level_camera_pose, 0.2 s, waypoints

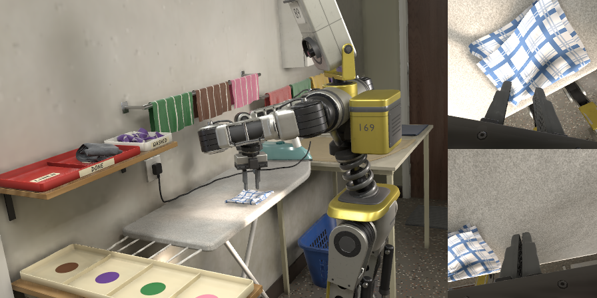R 72 573 1944, 16 98 -11, 54 1 84, 2. L 42 573 1749, -5 100 1, 98 5 20, 32. Base. Camera 1513, -2 24 97, 99 10 0
R518643736516598489554501584002 L511643687495600501598505520032 B500500500

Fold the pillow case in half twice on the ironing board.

R518643736516598489554501584006 L513644688493600502600506503032
